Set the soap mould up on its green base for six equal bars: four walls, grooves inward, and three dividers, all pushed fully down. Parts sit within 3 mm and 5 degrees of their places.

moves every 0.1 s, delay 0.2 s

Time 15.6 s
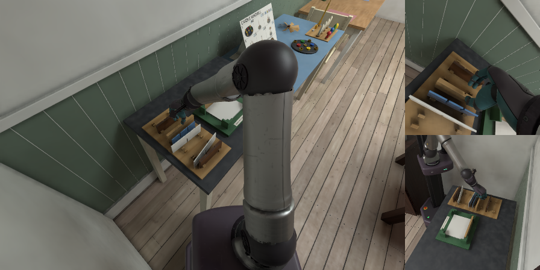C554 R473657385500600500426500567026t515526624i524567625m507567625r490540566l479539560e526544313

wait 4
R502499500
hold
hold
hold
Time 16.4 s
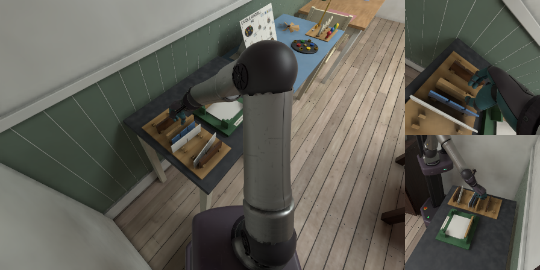C554 R473658384500600500426500567026t515526624i524567625m507567625r490540566l479539560e526544313

R500500499499500498500
R500501499497500496500
R499502499495500494500
R500502500494500493500
R500501500493500493500
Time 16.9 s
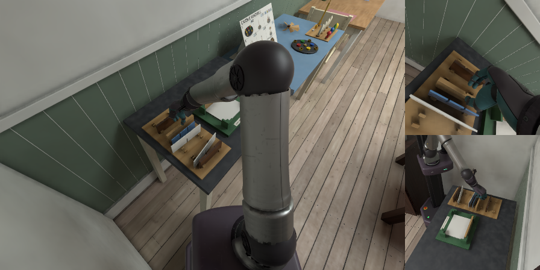C554 R473658385503600498426504567026t515526624i524567625m507567625r490540566l479539560e521545312

R500501500494500493500
R500503499494500494500
R501507499496500495500
R501513499497500496500
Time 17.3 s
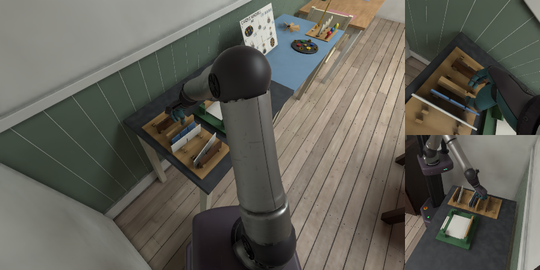C554 R473659384510599490426514566026t515526624i524567625m507567625r490540566l479539560e515546311

R501517499
R501520499
R501518499
R501512499
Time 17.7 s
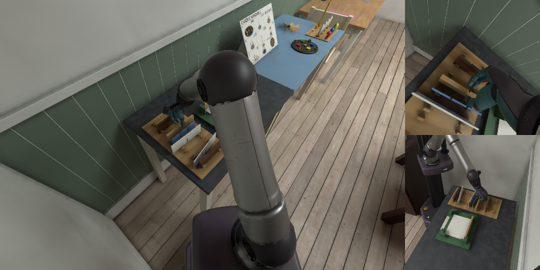C554 R473664384516598486427521565026t515526624i524567625m507567625r490540566l479539560e511550314

hold
hold
hold
Rt500504500i500496500m500495500
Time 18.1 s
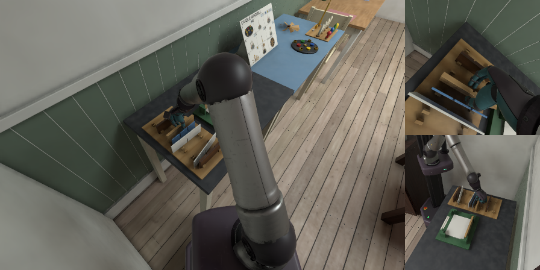C554 R473668384516598486427521566026t515526624i524567625m507567625r490540566l479539560e511551316

hold
Rt500504500i500495500m500494500
Rt500504500i500495500m500494500
Rt500504500i500495500m500494500
Rt500504500i500495500m500494500
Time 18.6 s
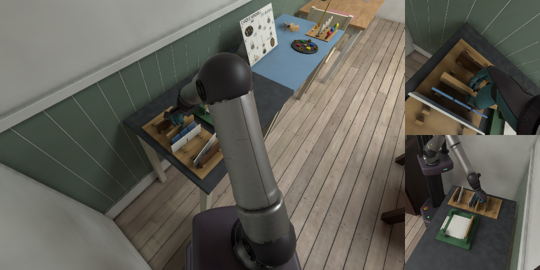C554 R473668384516598486427521566018t515530624i524563625m507562626r490540566l479539560e511551316

Rt500502500i500495500
Rt500499500i500495500m500500499
R501498499t500503500i500499500m499497499
R501492499t501510498i499498499m499495498r500500499l500500499e497498496
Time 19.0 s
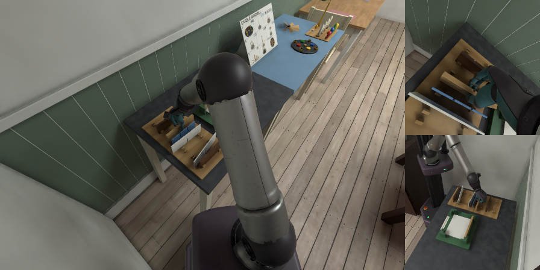C554 R473668384516598486427521566010t515532625i524557626m507557626r490540566l479539560e511551316

R501485499500500501500t501517495i498495498m499492497r500500497l501500497e499494492
R501477499502500503500t502519493i498492496m499490495
R502471499505500505500i498491496r500500497l501501497
R503464498508500508500t501517494i498490496m500489495r500500497l501500497
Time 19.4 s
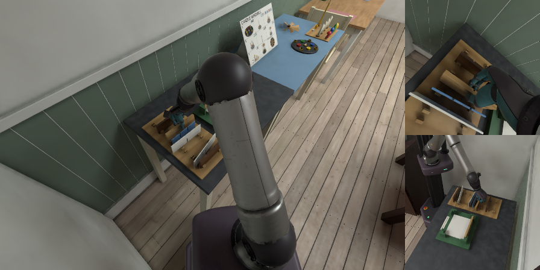C554 R473665384515598486427520565008t515534625i523557626m506556626r490540564l479539558e511549313

R503459498509500510500r500500497l500500498
R503464498509500510500r500500497l500500498
R503472498507500508500
R502485498r500501497l500501498
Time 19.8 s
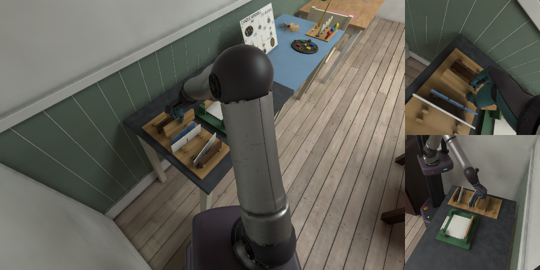C554 R473653384505600495426507567007t515534624i523556625m507555626r491540560l479539555e521542307

hold
hold
R501499499i499491497r499501499l500501499
hold
